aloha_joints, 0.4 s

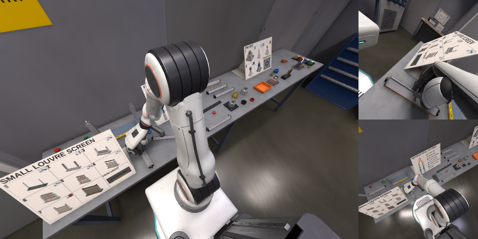R joints 2 15 135 40 55 -152, 408 119 43, 0 0 -100, -1 100 0, 0, tips 21 57 176, 34 74 178, 8 76 177, -14 60 79, -31 60 72. Torso joints 538. Base. Head -34 52. Camera 3 115 778, 51 -34 -79, -56 -83 0
[0.040, 0.261, 2.355, 0.703, 0.961, -2.653, 0.00, 0.021, 0.057, 0.176, 0.034, 0.074, 0.178, 0.008, 0.076, 0.177, -0.014, 0.060, 0.079, -0.031, 0.060, 0.072, 0.538, 0.000, 0.000, 0.000, -0.592, 0.907]

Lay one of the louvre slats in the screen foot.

[0.040, 0.243, 2.352, 0.682, 0.975, -2.634, 0.00, 0.023, 0.075, 0.169, 0.031, 0.065, 0.174, 0.008, 0.068, 0.174, -0.014, 0.060, 0.079, -0.031, 0.059, 0.072, 0.538, 0.000, 0.000, 0.000, -0.592, 0.907]
